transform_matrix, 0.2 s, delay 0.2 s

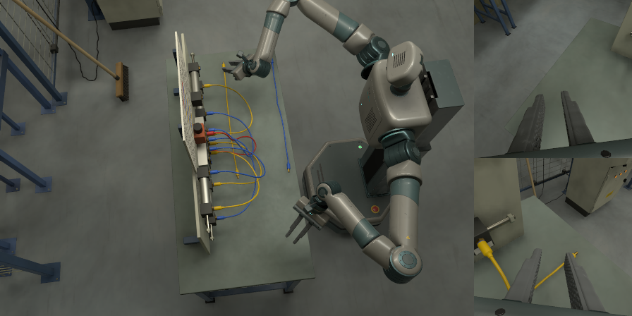R 684 -383 1022, 51 -56 -66, -74 -67 0, 36. L 517 463 1069, 51 43 -74, 65 -76 1, 26. Base. Camera 706 783 2715, -1 -38 -93, -99 11 -4
right matrix: 0.442 -0.738 0.510 0.684 -0.486 -0.675 -0.556 -0.383 0.754 -0.002 -0.656 1.022; gripper: 0.036
left matrix: 0.557 0.654 0.512 0.517 0.495 -0.756 0.429 0.463 0.667 0.014 -0.745 1.069; gripper: 0.026
base: 0.000 0.000 0.000

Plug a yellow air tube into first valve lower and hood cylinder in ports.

right matrix: 0.329 -0.852 0.407 0.688 -0.552 -0.523 -0.650 -0.465 0.766 -0.011 -0.642 0.965; gripper: 0.039
left matrix: 0.557 0.655 0.511 0.517 0.495 -0.756 0.429 0.463 0.667 0.014 -0.745 1.069
